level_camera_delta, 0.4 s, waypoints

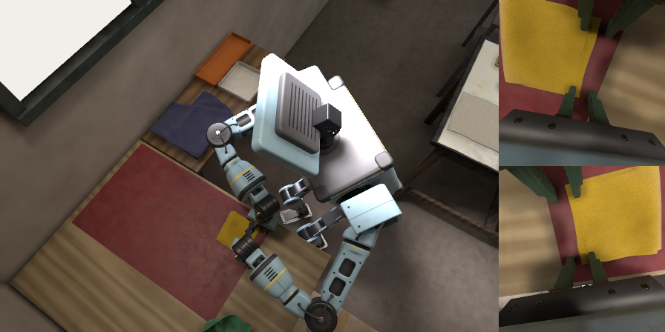R 38 1348 376, -10 99 -8, -88 -5 47, 27. L -12 1349 279, 1 99 13, 88 5 -46, 24. Base. Camera 1364, 0 90 44, 100 0 0

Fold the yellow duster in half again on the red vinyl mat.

R499480501500500500503 L502479500500500500505 B500500500
